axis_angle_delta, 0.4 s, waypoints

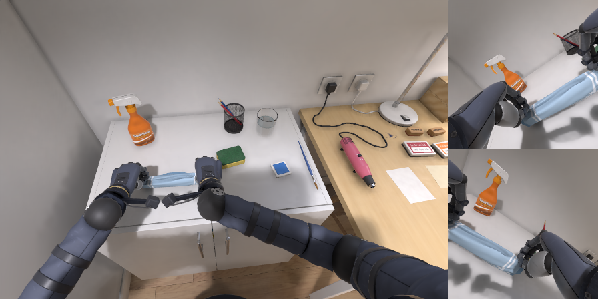R 529 19 834, 39 8 -92, 92 -1 39, 0, tips 16 47 121, 21 54 124, 4 55 124, -12 51 121, -28 53 109. L 530 199 834, 39 -9 -92, -92 1 -39, 0, tips 15 -48 121, 21 -55 125, 4 -56 125, -13 -51 122, -27 -53 109. Camera 127 -8 1444, 63 -7 -77, -11 -99 0

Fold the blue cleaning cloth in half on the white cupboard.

right position: -2.2 0.1 -1.8; rotation: -0.01 -1.00 0.01 4.6; thumb: 0.1 0.7 -0.3; index: -0.1 -0.7 -0.3; middle: 0.0 -0.3 -0.1; ring: 0.0 0.0 0.0; little: 0.0 0.0 0.0
left position: -2.2 0.0 -1.9; rotation: -0.01 -1.00 0.09 4.8; thumb: 0.2 -0.7 -0.3; index: -0.1 0.8 -0.3; middle: 0.0 0.4 -0.2; ring: 0.0 0.0 0.0; little: 0.0 0.0 0.0
